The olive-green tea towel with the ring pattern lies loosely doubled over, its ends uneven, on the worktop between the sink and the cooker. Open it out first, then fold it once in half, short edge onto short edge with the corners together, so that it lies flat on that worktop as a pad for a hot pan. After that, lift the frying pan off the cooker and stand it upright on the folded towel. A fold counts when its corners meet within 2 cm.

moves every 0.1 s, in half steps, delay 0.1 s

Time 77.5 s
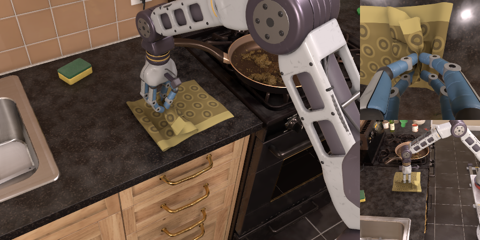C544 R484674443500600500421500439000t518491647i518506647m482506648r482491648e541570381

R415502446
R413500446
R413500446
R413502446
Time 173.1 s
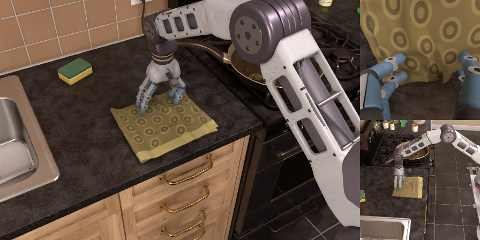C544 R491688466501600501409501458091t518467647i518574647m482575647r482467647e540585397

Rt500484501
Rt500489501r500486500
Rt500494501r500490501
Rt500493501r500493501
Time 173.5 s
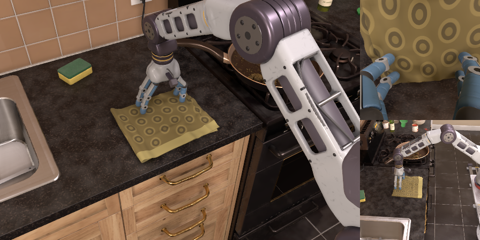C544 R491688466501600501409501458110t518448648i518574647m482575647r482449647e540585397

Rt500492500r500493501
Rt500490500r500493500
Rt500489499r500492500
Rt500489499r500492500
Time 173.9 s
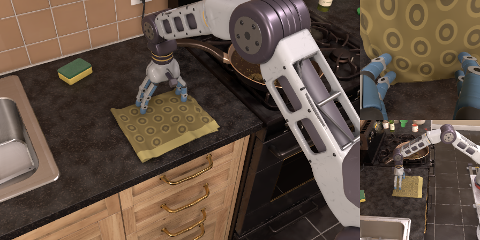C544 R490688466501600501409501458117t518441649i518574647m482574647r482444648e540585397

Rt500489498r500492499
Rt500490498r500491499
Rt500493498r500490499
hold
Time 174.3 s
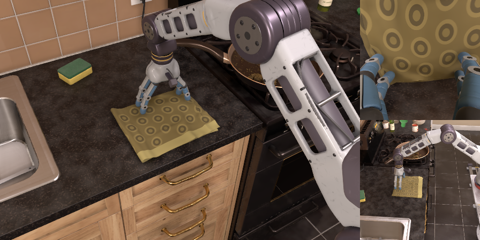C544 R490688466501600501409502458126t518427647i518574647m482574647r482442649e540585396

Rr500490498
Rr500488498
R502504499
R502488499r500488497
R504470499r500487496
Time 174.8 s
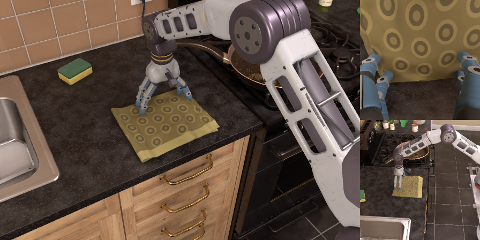C544 R490688466502600501409502458126t518424646i518574647m482574647r482433649e540585396

R512454495
R524448488500498500500
R548448474500496500500
R568450462499494502500
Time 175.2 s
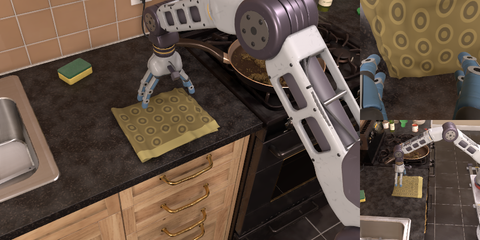C544 R494679464502600501410502457126t518424646i518574647m482574647r482424646e544577392

R580452457499494502500
R580452455498494501500
R580452457498494499500
R575454458498494499500
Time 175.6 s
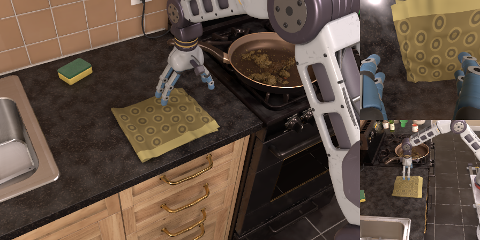C544 R510669455500600501412500453126t518424646i518574647m482574647r482424646e556563382

R561466466498494499500
R542476476
R520488489
hold
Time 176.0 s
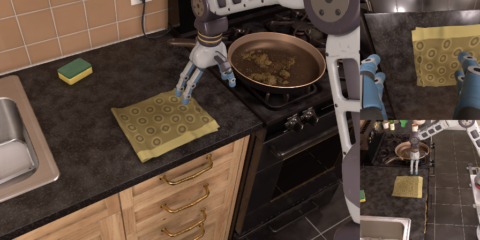C544 R521662449500600500413500451126t518424646i518574647m482574647r482424646e563558375

hold
hold
R498504499
R492514490499498502500
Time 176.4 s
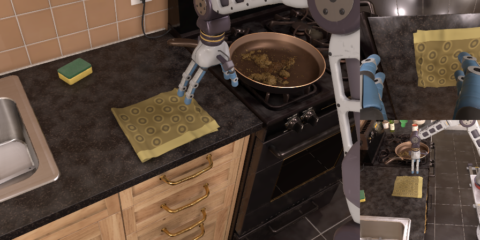C544 R521662449500600500413500451126t518424646i518574647m482574647r482424646e563558375

R485528479498498506500
R479542470496498507500
R474552466496500507500
R470556463496500507500
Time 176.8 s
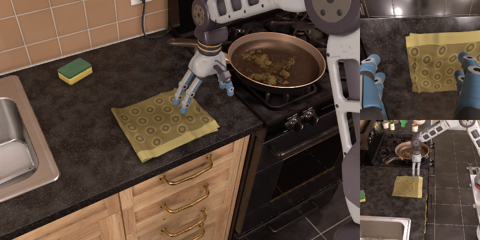C544 R517670443496600498414496450126t518424646i518574647m482574647r482424646e561558376

R472554464496498507500
R477548469496498507500
R483540477497498505500
R491534487497500503500
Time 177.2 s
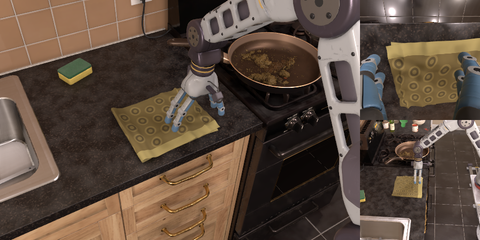C544 R512680437492600495414491449126t518424646i518574647m482574647r482424646e558560377

R496530493
R499526498
R501524498
R501518496
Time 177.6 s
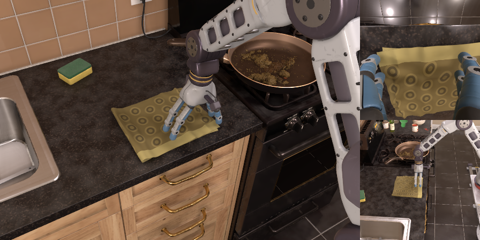C544 R512685436491599494414490449126t518424646i518574647m482574647r482424646e557562379

R502508492
R503500488
R503494488
R502480494
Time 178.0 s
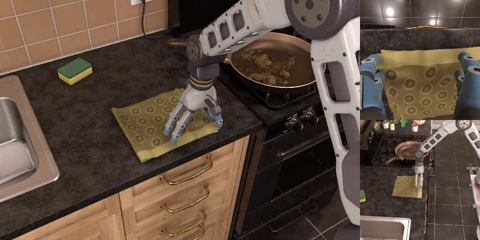C544 R512686434491599495414490449126t518423646i518574647m482574647r482423645e556562379

R501464498
R504452507
R509448515502500499500
R517448531503500495500
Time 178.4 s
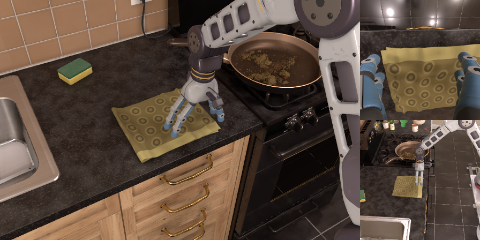C544 R513678435492600495414490449126t518423646i518574647m482574647r482423645e559558375

R526446542504502491500
R532446552504502491500
R530446549504502491500
R524456542504502493500
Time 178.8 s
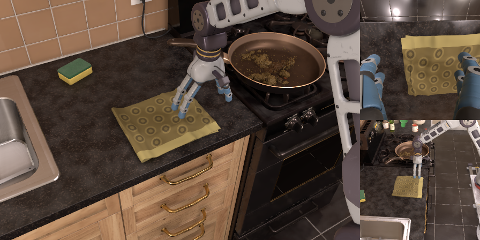C544 R519666445497600498414497450126t518424646i518574647m482574647r482423646e562558375

R518468532503502495500
R510482517503500497500
hold
R500500500
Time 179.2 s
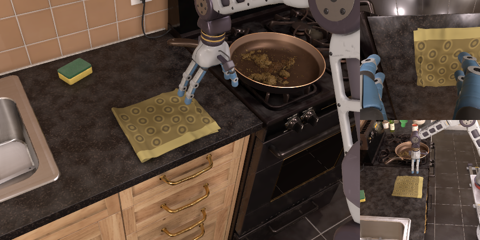C544 R521662449500600500413500450126t518424646i518574647m482574647r482423646e563558375

hold
R501500502t500504501i500498500m500498500r500504501
R504494518499490498500t500508501i500495500m500495500r500508501
R507486535497480497500t500511501i500492500m500492500r500510501
R512480557495468497500t500511500i500490499m500490499r500511500
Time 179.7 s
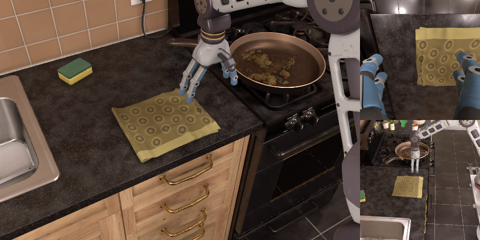C544 R522661451501600500416501446125t518429647i518570647m482570647r482429647e563558376

R518472573495458495500t500509500i500490500m500490500r500510500
R519470586495450495500t500507500i500490500m500490500r500511500
R520470588493450494500t500506500i500489500m500490500r500511500
R520482588494450492500t500505500i500489500m500490500r500511500
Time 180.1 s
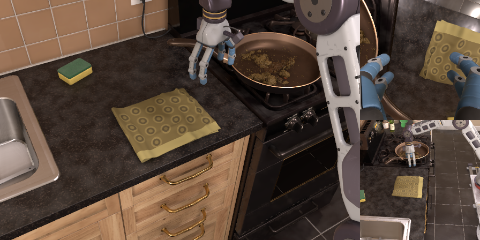C544 R526655469505600496439500421098t518442647i518556647m482556647r482444647e561567389

R520492588495452488500t500506500i500489500m500490500r500511500
R519502586495454486500t500507500i500489500m500489500r500512500
R517512583495456486500t500508500i500495500m500490500r500505500
R518516581497456487500t500508500i500495500m500496500r500505500
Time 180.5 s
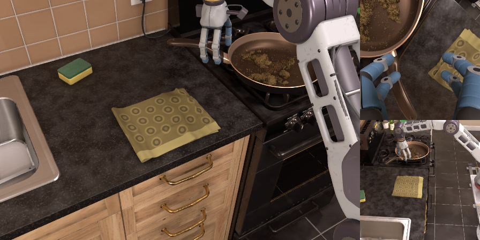C544 R530654486515599495469500405077t518450647i518544647m482544647r482456647e557581403

R516518579497458487500t500508500i500496500m500496500r500504500
R514514564499468489500t500497500i500498500m500498500r500502500
R509512546498476491500t500506499i500485498m500484497r500515498
R505504522t500501500i500499500m500499500r500501500
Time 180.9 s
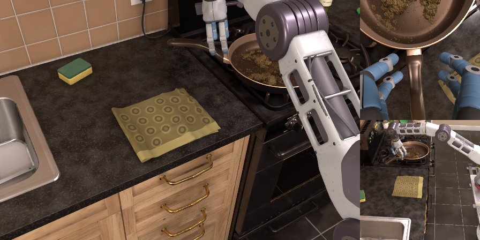C544 R533657500523597498492500400069t518454647i518539647m482538647r482461647e555597414

R500504508t500504500
Rt500504500i500501500m500501500r500499500
Rt500503500i500503500m500503500r500497500
R500500500
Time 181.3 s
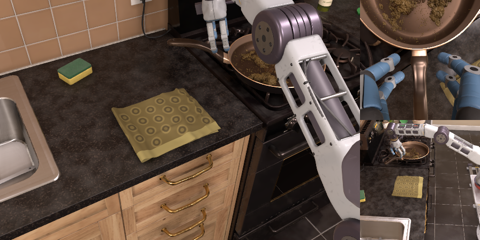C544 R533657501524597498494500400061t518460647i518538646m482538646r482462646e554599414

hold
R499512502501500496500
R498532501500500492500
R495550503499500487500
R495558505500500485500
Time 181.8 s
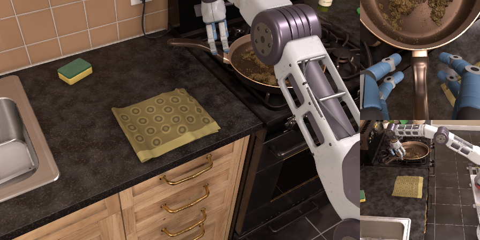C544 R533661501528596498494500400063t518460647i518540647m482540647r482460646e552602415

R497554505500500485500
R498546501499500489500
R500536500500500492500
R500534500500500494500
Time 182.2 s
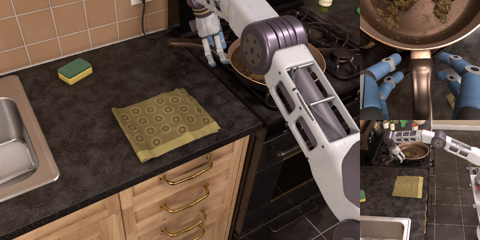C544 R533672501536593498494500400063t518460647i518540647m482540647r482460646e549608417

R499534502500500494500
R498532501500500494500
R498522499
R500514500
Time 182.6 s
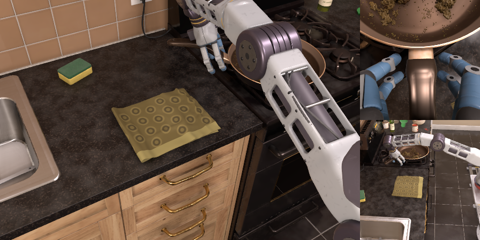C544 R532678502540592497494500400063t518460647i518540647m482540647r482460646e547612418

R502502501501500498500
hold
hold
Rt500504500i500497500m500496500r500503500
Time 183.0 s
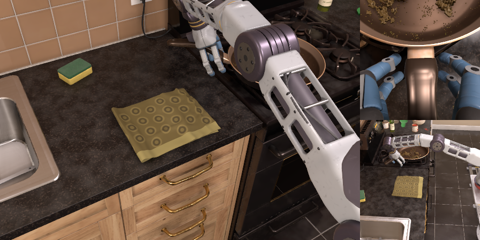C544 R533679502541591498494500400063t518460647i518540647m482540647r482460646e547613418

Rt500505500i500495500m500495500r500505500
Rt500505500m500495500
Rt500505500i500495500m500495500r500505500
Rt500505500i500495500m500495500r500505500
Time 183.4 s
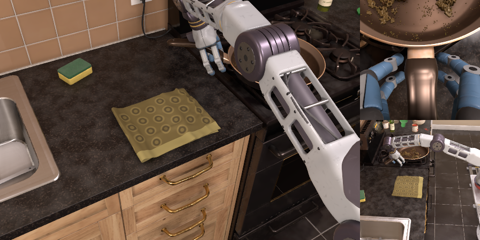C544 R533679502541591498494500400054t518465647i518536647m482535647r482464647e547612418

Rt500505500i500495500m500495500r500505500
Rt500506500i500495500m500495500r500505500
Rt500506500i500495500m500495500r500505500
Rt500506500i500495500m500495500r500505500
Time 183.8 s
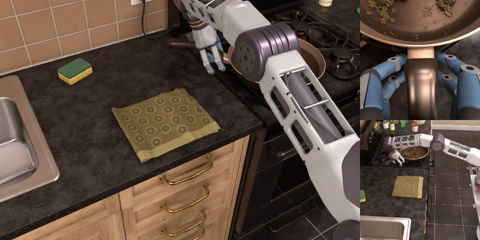C544 R533679502541591498494500400041t518473647i518530647m482529647r482471647e547612418

Rt500506500i500495500m500495500r500505500
Rt500506500i500495500m500495500r500505500
Rt500506500i500495500m500495500r500505500
Rt500506500i500495500m500495500r500505500
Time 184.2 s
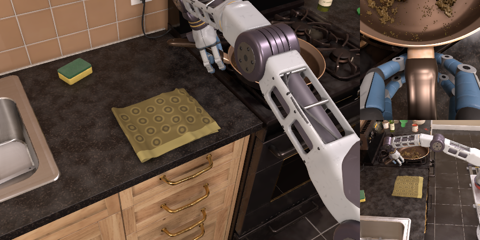C544 R533679502541591498494500400027t518480647i518524647m482523647r482476647e547612418

Rt500506500i500495500m500495500r500505500
Rt500506500i500495500m500495500r500505500
Rt500506500i500495500m500495500r500505500
Rt500500499i500495500m500495500r500505500
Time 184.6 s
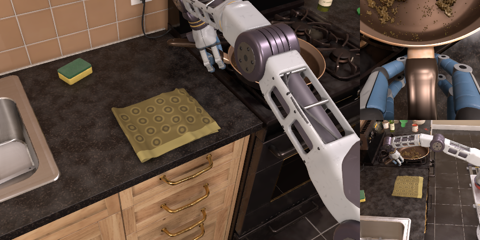C544 R533679502541591498494500400016t518486647i518518647m482518647r482482647e547612418

Rt500499499i500495500m500495500r500505500
R501502498i500495500m500495500r500505500
Ri500495500m500495500r500505500
Ri500495500m500494500r500505500
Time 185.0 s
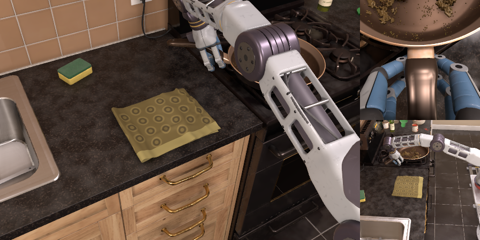C544 R533679502541591498494500400012t518485647i518513647m482512647r482488647e547612418

Ri500495500m500494500r500505500
Ri500494500m500494500r500505500
Ri500499500r500505500
Rt500506498i500490496m500491496r500509496
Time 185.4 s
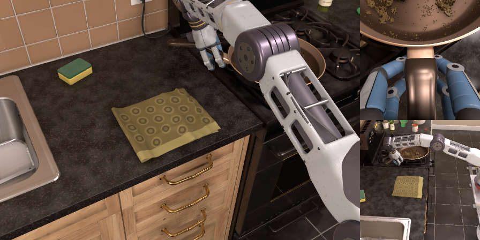C544 R533679501540591497494500400009t518485646i518510648m482506647r482493647e547612418

Rt500519491i500473484m500475484r500525485
Rt500529484i500460471m500462470r500538471
Rt500529482i500460469m500460466r500540467
Rt500526484i500464473m500460467r500540468
Ri500465475m500460468
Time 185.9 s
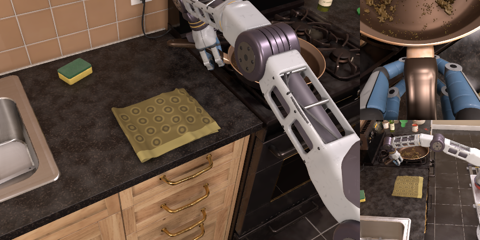C544 R532679502540592498494500400000t518492644i518503643m482504645r482495645e547612418

Rr500539469
hold
R500492500
R500484500
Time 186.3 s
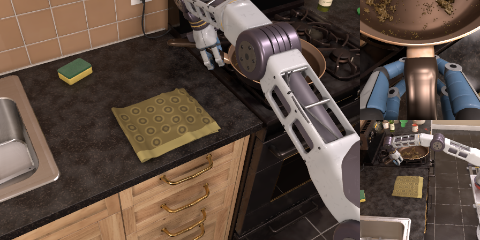C544 R533679502539592498494500400000t518492643i518502643m482504645r482495645e548612418

R501474498
R501466498
R501466498
R499466498499500489500
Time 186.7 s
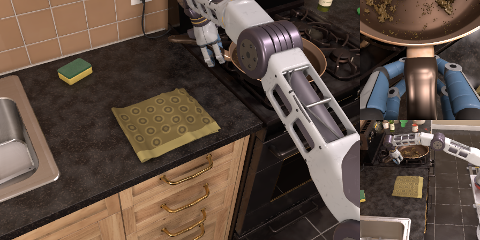C544 R533675502538593498494500400000t518492644i518502643m482504645r482495645e548610418

R499472498i500466476
R499484498
hold
hold
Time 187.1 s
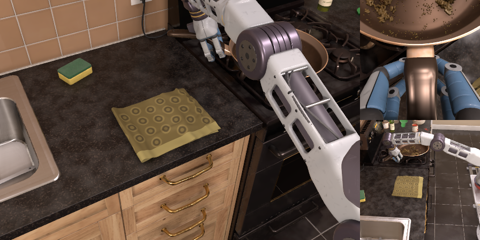C544 R532672502539592497494500400000t518492644i518502643m482504645r482495645e548611418

R501494496501500490500
hold
R501494496499498489500
hold
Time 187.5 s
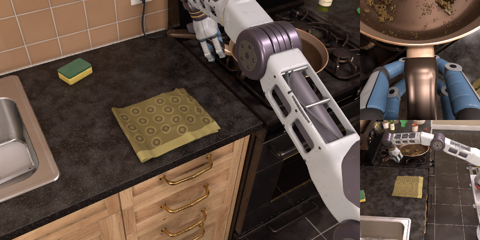C544 R532671502540592498494500400000t518492644i518502643m482504645r482495645e548611418

R501496498499500489500
Rt501526484i499466477
hold
hold
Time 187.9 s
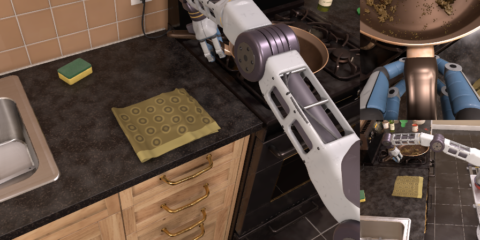C544 R532672502541591497494500400000t518492644i518503643m482504645r482495645e547613418

hold
R501494496
R502494494
Ri499466476
R501496496i499466476
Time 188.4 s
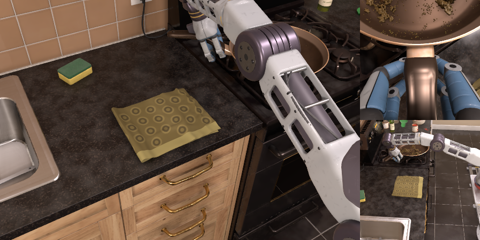C544 R533671502541591497494500400000t518492644i518503643m482504645r482495645e547612418

Ri499466476
Rt501526483i499466476
R500494494i499466477
R486494484500498492500i499466477
R468494471500496492500i499466477
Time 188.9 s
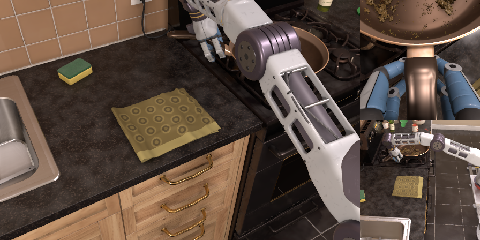C544 R532672501540591497494500400000t518492643i518503643m482504645r482495645e547610417

R450496456500492492500i499466477
R438496446498492491500i499466477
R431494440498492491500i499466477
R427494439500492492500i499466477
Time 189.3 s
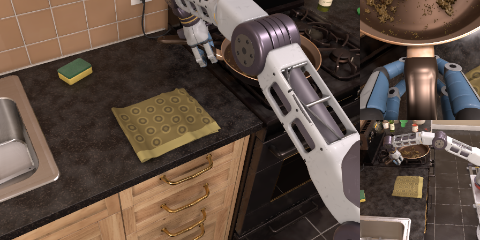C544 R522672492541591499499500400000t519492643i518503643m482504645r482495645e542602410

R428494437500490492500i499466477
R430496438500490492500i499466477
R431496440498490491500i499466477
R429492440500490492500i499466477
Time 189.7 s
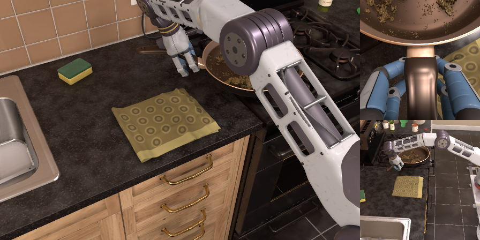C544 R507672480541591502506500400000t519492643i518503643m482504645r482495645e535596402

R429496440498492491500i499466477
R430496438500492492500i499466477
R429496440500492492500i499467477
R429494440500490494500i499466477
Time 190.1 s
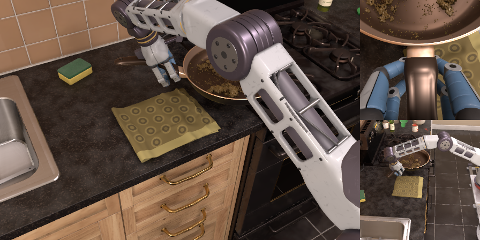C544 R493672468541591505512500401000t519492643i518503643m482504645r482495645e528595395

R429496440500490492500i499467477
R430496438500490492500i499466477
R430496438500490492500i499467477
R433498441500492492500i499467477
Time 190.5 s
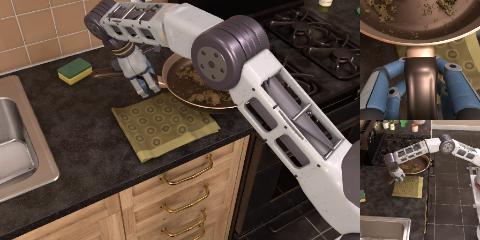C544 R478672455540591507519499402000t519492643i518503643m482504645r482495645e521595388

R438502446500492492500i499467477
R442508452500492492500i499467477
R446512455502494492500i499467477
R448514455502494492500i499467477
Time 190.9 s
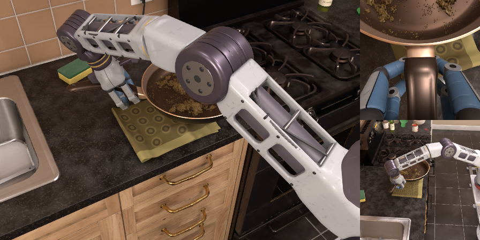C544 R467673446540591509524499403000t519492643i518503643m482504645r482495645e515598384

R452516456502494492500i499467477
R452518456502494492500t500526483i499467477
R452518456502494492500i499467478
R454520457502492492500i499467478
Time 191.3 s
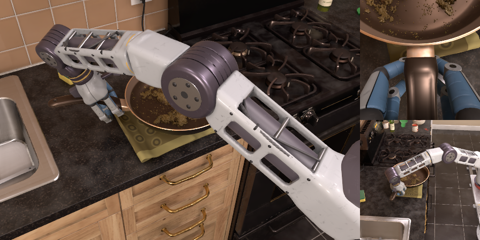C544 R455678436540591511529499404000t518492643i518503643m482504645r482495645e508604379

R463516467502494494500i499467478
R474514474502496494500i499467478
R487514486502498494500i499467478
R496516493i499467478
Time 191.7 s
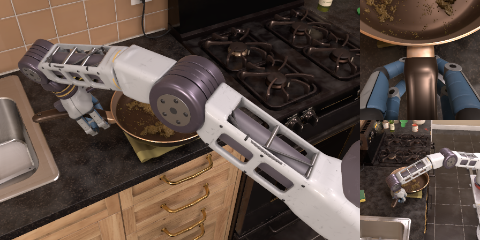C544 R448683430538592512532499405000t518492643i518503643m482504645r482495645e504608376

R501516498502500494500i499467478
R501514498501500496500i499467478
R502506499i499467478
Ri499467478
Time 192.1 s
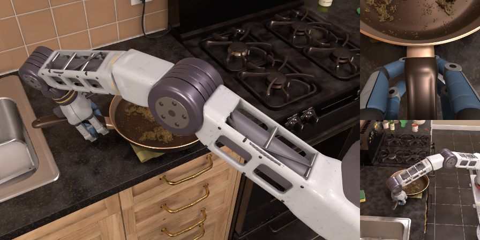C544 R447686430537592512532499405000t518492643i518503643m482504645r482495645e504608377

Ri499467478
Ri499467478
Ri499467478
R500496500504500493500i499467478
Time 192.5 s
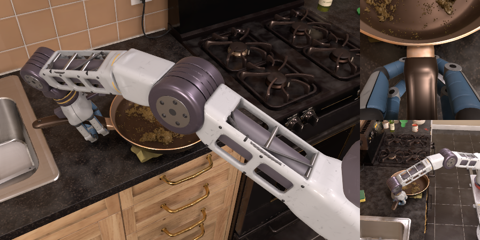C544 R447687430537592512532499405000t518492643i518503643m482504645r482495645e504608377

Ri499467478
Ri498467478
Ri498467478
Rt501527483i498467478
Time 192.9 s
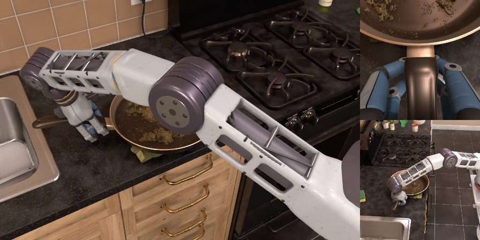C544 R447687430536592512532500405000t518492643i518503643m482504645r482495645e504608377

R502502499500500500500t500518490i499477487m500472482r500528482
Rt500504498i500494498m500492497r500507497
Rt500499500i500499500m500500501r500500501
Ri500501500m500501500r500499500
